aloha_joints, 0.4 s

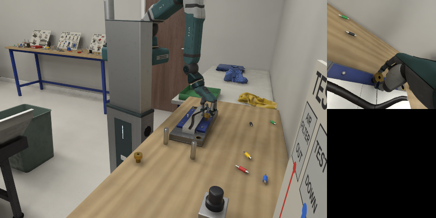R joints 101 51 129 -37 0, -11 -434 75, 0 0 -100, -20 -98 0, 14, tips 9 27 125, 19 66 126, 7 45 69. Torso joints 850. Base. Camera -973 -834 490, 77 53 -36, 58 -82 4
[1.767, 0.891, 2.250, -0.647, 0.003, 0.14, 0.009, 0.027, 0.125, 0.019, 0.066, 0.126, 0.007, 0.045, 0.069, 0.850, 0.000, 0.000, 0.000]

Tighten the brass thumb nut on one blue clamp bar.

[1.766, 0.890, 2.250, -0.646, 0.004, 0.20, 0.016, 0.022, 0.124, 0.014, 0.072, 0.125, 0.007, 0.045, 0.068, 0.850, 0.000, 0.000, 0.000]
